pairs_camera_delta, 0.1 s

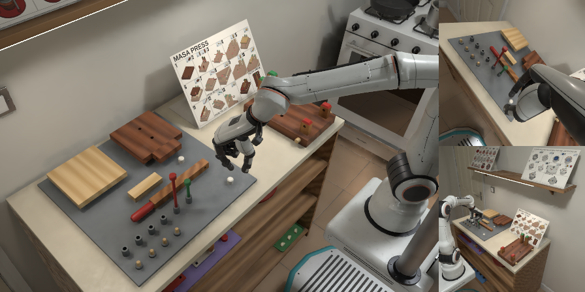R 53 61 1193, 18 74 65, -91 -13 40, 10, tips 21 44 176, 22 89 178, 9 62 106, -14 57 94, -30 56 85. Base. Camera 1070, 1 -71 -71

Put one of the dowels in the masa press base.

position x=-34 y=+33 z=-24 rotation rx=-0.2 ry=-2.1 rz=+0.0 grip=+1 thumb thumb_x=+0 thumb_y=+1 thumb_z=+0 index index_x=+0 index_y=+1 index_z=+0 middle middle_x=+0 middle_y=+0 middle_z=-1 ring ring_x=+0 ring_y=+0 ring_z=+0 little little_x=+0 little_y=+0 little_z=+0 | base forward=+0 left=+0 turn_left=+0.0
